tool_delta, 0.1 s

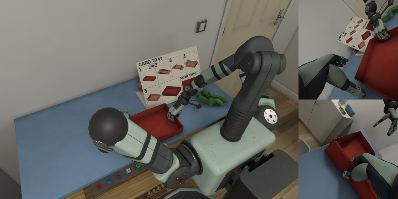R 148 888 723, 0 100 0, -85 0 -52, 1, tips 13 35 103, 17 49 105, 4 49 105, -10 48 102. L -106 749 578, 3 94 34, -10 34 -93, 81, tips 13 11 103, 18 -89 104, 3 -90 105, -11 -90 102. Base. Camera 911, 0 71 71, 100 0 0

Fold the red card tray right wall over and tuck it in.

R500499500500500500499t499513494i500491497m500497499r500499500 L501499500500500500500t500500500i500500500m500500500r500499500 B500443499
